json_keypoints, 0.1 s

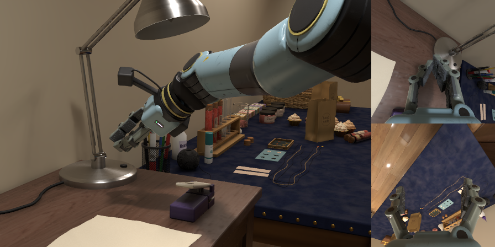R 515 -241 250, 0 0 -100, 0 100 0, 104. L 442 488 117, 65 46 -60, 76 -45 47, 0. Camera -419 704 345, 91 -36 -21, -37 -93 2
{"right": {"points": [515.3, -240.8, 370.1, 515.3, -302.9, 250.2, 515.3, -178.9, 250.0]}, "left": {"points": [363.2, 433.0, 188.7, 449.1, 483.8, 121.4, 434.0, 492.9, 111.9]}}

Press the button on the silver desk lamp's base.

{"right": {"points": [515.3, -240.8, 370.0, 515.3, -302.8, 250.1, 515.3, -178.8, 250.0]}, "left": {"points": [385.2, 419.0, 178.1, 474.7, 466.8, 113.2, 460.2, 478.7, 105.2]}}
